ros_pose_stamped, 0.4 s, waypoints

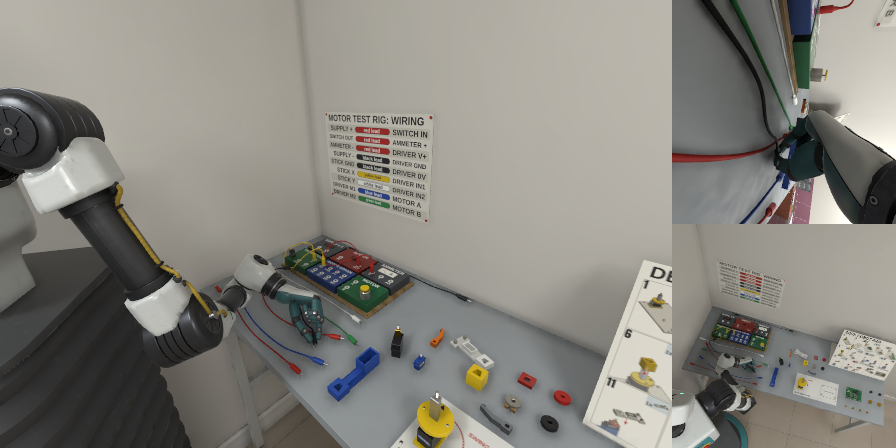R 163 -485 13, -73 -19 -65, 24 -97 1, 0, tips 14 35 124, 16 56 126, 6 45 65, -10 42 58, -21 40 53. Base. Camera -459 -511 580, 91 -7 -41, -11 -99 -7
pose: {position: {x: 0.1626, y: -0.4852, z: 0.0127}, orientation: {x: 0.903, y: 0.107, z: -0.413, w: 0.054}}
gripper: {position: 0.0004}
thumb: {thumb_x: 0.0143, thumb_y: 0.0352, thumb_z: 0.1243}
index: {index_x: 0.0161, index_y: 0.0565, index_z: 0.1258}
middle: {middle_x: 0.0061, middle_y: 0.0447, middle_z: 0.0651}
ring: {ring_x: -0.0103, ring_y: 0.0420, ring_z: 0.0583}
little: {little_x: -0.0213, little_y: 0.0405, little_z: 0.0529}
base: {forward: 0.0000, left: 0.0000, turn_left: 0.000}

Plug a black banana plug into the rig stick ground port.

pose: {position: {x: 0.1621, y: -0.4854, z: 0.0130}, orientation: {x: 0.903, y: 0.109, z: -0.412, w: 0.051}}
gripper: {position: 0.0003}
thumb: {thumb_x: 0.0158, thumb_y: 0.0423, thumb_z: 0.1225}
index: {index_x: 0.0179, index_y: 0.0474, index_z: 0.1229}
middle: {middle_x: 0.0061, middle_y: 0.0447, middle_z: 0.0650}
ring: {ring_x: -0.0105, ring_y: 0.0423, ring_z: 0.0580}
little: {little_x: -0.0207, little_y: 0.0402, little_z: 0.0535}
base: {forward: 0.0001, left: 0.0000, turn_left: 0.000}
